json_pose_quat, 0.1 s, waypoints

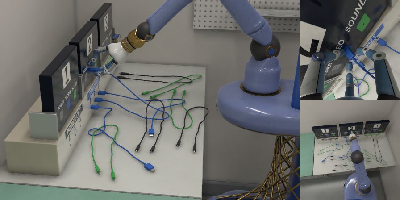R 706 36 978, 77 0 -63, -63 1 -77, 38, tips 0 -25 145, 25 13 147, -25 13 147. Base. Camera 303 1726 1645, 10 -90 -42, -99 -12 1
{"arm": {"position": [0.706, 0.036, 0.978], "rotation": [0.303, -0.636, 0.642, -0.304], "gripper": 0.038, "thumb": [0.000, -0.025, 0.145], "index": [0.025, 0.013, 0.147], "middle": [-0.025, 0.013, 0.147]}, "base": [0.000, 0.000, 0.000]}

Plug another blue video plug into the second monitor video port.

{"arm": {"position": [0.707, 0.036, 0.978], "gripper": 0.045, "thumb": [0.000, -0.033, 0.147], "index": [0.026, 0.013, 0.147], "middle": [-0.026, 0.014, 0.147]}}
